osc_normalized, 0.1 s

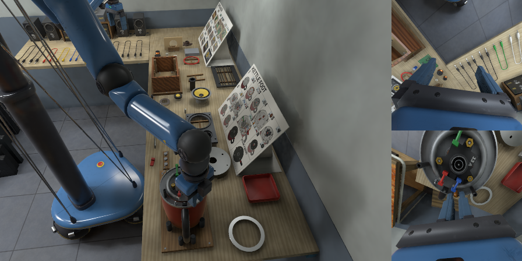R 76 -772 213, 0 0 -100, 100 -2 0, 15. L 520 309 270, 0 0 -100, -16 99 0, 94. Base. Camera -175 -1028 841, 50 50 -70, 71 -71 0

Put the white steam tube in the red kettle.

[0.000, -0.001, 0.005, 0.000, 0.000, 0.000, 0.50, 0.000, 0.000, 0.000, 0.000, 0.000, 0.000, -1.00, 0.000, 0.000, 0.000]
